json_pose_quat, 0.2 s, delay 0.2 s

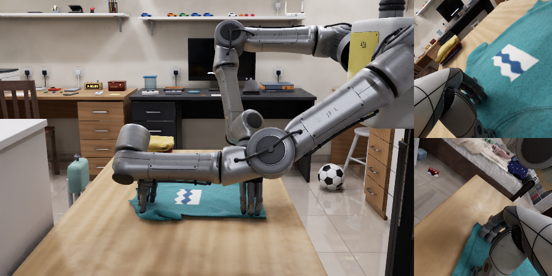R 421 106 777, 1 2 -100, 4 100 2, 53, tips 13 16 134, 25 85 135, 6 85 136, -11 85 131. L 718 91 777, 7 -3 -100, 5 100 -3, 54, tips 13 -15 134, 25 -85 135, 6 -85 135, -11 -85 131. Base. Camera 528 1154 1222, 2 -97 -24, -100 -2 0
{"right": {"position": [0.421, 0.106, 0.777], "rotation": [0.003, 0.023, 1.000, 0.010], "gripper": 0.053, "thumb": [0.013, 0.016, 0.134], "index": [0.025, 0.085, 0.135], "middle": [0.006, 0.085, 0.136], "ring": [-0.011, 0.085, 0.131]}, "left": {"position": [0.718, 0.091, 0.777], "rotation": [0.035, 0.025, 0.999, -0.015], "gripper": 0.054, "thumb": [0.013, -0.015, 0.134], "index": [0.025, -0.085, 0.135], "middle": [0.006, -0.085, 0.135], "ring": [-0.011, -0.085, 0.131]}, "base": [0.000, 0.000, 0.000]}

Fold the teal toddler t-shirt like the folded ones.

{"right": {"position": [0.420, 0.096, 0.772], "rotation": [0.001, 0.023, 1.000, 0.016], "gripper": 0.030, "thumb": [0.014, 0.033, 0.132], "index": [0.024, 0.075, 0.135], "middle": [0.006, 0.080, 0.134], "ring": [-0.011, 0.080, 0.131]}, "left": {"position": [0.718, 0.082, 0.773], "rotation": [0.033, 0.025, 0.999, -0.017], "gripper": 0.030, "thumb": [0.015, -0.032, 0.131], "index": [0.024, -0.076, 0.134], "middle": [0.006, -0.080, 0.134], "ring": [-0.011, -0.078, 0.131]}}
